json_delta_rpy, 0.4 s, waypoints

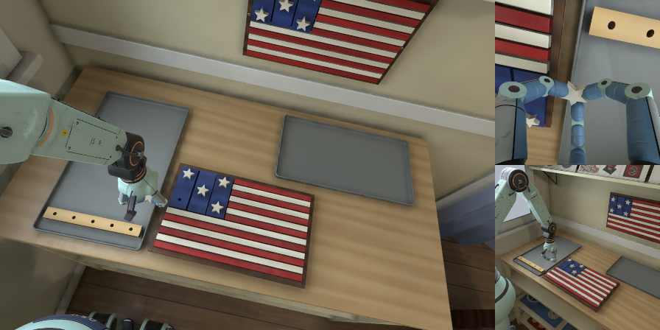R 410 -79 897, -1 -3 -100, 38 93 -3, 19, tips 0 -21 133, 14 8 132, -14 8 132. Base. Camera 160 -308 1647, 47 -3 -88, 14 -99 10

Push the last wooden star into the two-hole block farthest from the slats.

{"arm": {"position": {"x": 18.2, "y": -56.6, "z": -2.6}, "rotation": {"roll": -0.7, "pitch": -0.2, "yaw": -0.9}, "grip": 0.03, "thumb": {"thumb_x": 0.0, "thumb_y": 4.8, "thumb_z": -2.5}, "index": {"index_x": 0.0, "index_y": -4.0, "index_z": -1.1}, "middle": {"middle_x": 0.5, "middle_y": -2.4, "middle_z": -1.2}}, "base": {"forward": 0.1, "left": 0.1, "turn_left": 0.0}}
